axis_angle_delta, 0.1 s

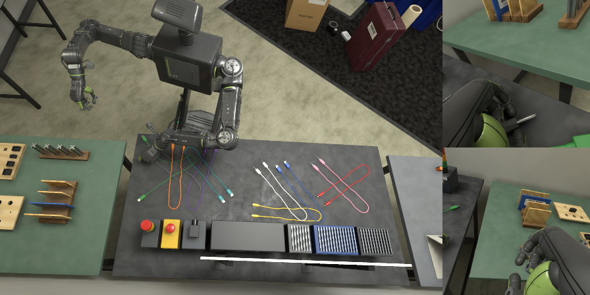R 361 -349 230, 4 38 -92, 100 -7 1, 4, tips 17 33 106, 18 61 108, 6 44 74, -10 40 66, -21 39 59. L 437 -104 -1, -14 -36 -92, -93 37 0, 11, tips 18 -28 106, 18 -64 108, 6 -44 64, -10 -42 58, -22 -41 52. Base. Camera 812 357 1258, -39 -7 -92, -30 95 6

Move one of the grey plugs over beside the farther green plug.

right position: 0.0 0.0 0.0; thumb: 0.0 0.0 0.0; index: 0.0 0.0 0.0; middle: 0.0 0.0 0.0; ring: 0.0 0.0 0.0; little: 0.0 0.0 0.0
left position: 0.0 0.2 0.0; gripper: 1.1; thumb: 0.0 -0.1 0.0; index: -0.1 -0.1 0.0; middle: 0.0 0.0 0.5; ring: 0.0 0.1 0.6; little: 0.0 0.1 0.4
base: 0.0 0.0 0.0
